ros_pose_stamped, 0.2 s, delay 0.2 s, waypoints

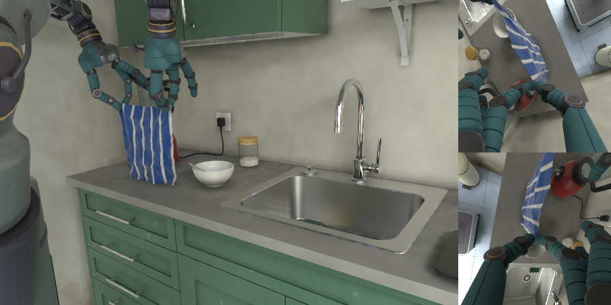R 769 300 1210, 24 28 -93, 92 24 31, 0, tips 0 -14 232, 37 125 232, 0 12 236, -37 124 232. L 766 565 1209, 17 -32 -93, -86 41 -30, 0, tips 0 14 232, 37 -124 232, 0 -13 236, -37 -142 225. Camera -82 -665 1332, 75 62 -23, 63 -78 -4
right_pose: {position: {x: 0.7694, y: 0.2999, z: 1.2105}, orientation: {x: 0.588, y: 0.787, z: 0.188, w: 0.011}}
right_gripper: {position: 0.0000}
right_thumb: {thumb_x: 0.0000, thumb_y: -0.0142, thumb_z: 0.2325}
right_index: {index_x: 0.0368, index_y: 0.1246, index_z: 0.2321}
right_middle: {middle_x: 0.0000, middle_y: 0.0116, middle_z: 0.2356}
right_ring: {ring_x: -0.0368, ring_y: 0.1241, ring_z: 0.2319}
left_pose: {position: {x: 0.7660, y: 0.5645, z: 1.2086}, orientation: {x: 0.509, y: -0.841, z: 0.185, w: 0.008}}
left_gripper: {position: 0.0000}
left_thumb: {thumb_x: 0.0000, thumb_y: 0.0139, thumb_z: 0.2325}
left_index: {index_x: 0.0368, index_y: -0.1239, index_z: 0.2317}
left_middle: {middle_x: 0.0000, middle_y: -0.0130, middle_z: 0.2358}
left_ring: {ring_x: -0.0368, ring_y: -0.1418, ring_z: 0.2245}

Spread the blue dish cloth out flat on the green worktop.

right_pose: {position: {x: 0.7332, y: 0.3006, z: 1.1673}, orientation: {x: 0.613, y: 0.772, z: 0.168, w: 0.007}}
right_thumb: {thumb_x: 0.0000, thumb_y: 0.0108, thumb_z: 0.2207}
right_index: {index_x: 0.0369, index_y: 0.1243, index_z: 0.2319}
right_middle: {middle_x: 0.0000, middle_y: -0.0263, middle_z: 0.2158}
right_ring: {ring_x: -0.0369, ring_y: 0.1249, ring_z: 0.2322}
left_pose: {position: {x: 0.7297, y: 0.5653, z: 1.1662}, orientation: {x: 0.529, y: -0.830, z: 0.176, w: 0.004}}
left_thumb: {thumb_x: 0.0000, thumb_y: -0.0111, thumb_z: 0.2201}
left_index: {index_x: 0.0369, index_y: -0.1240, index_z: 0.2317}
left_middle: {middle_x: 0.0000, middle_y: 0.0252, middle_z: 0.2157}
left_ring: {ring_x: -0.0369, ring_y: -0.1419, ring_z: 0.2245}
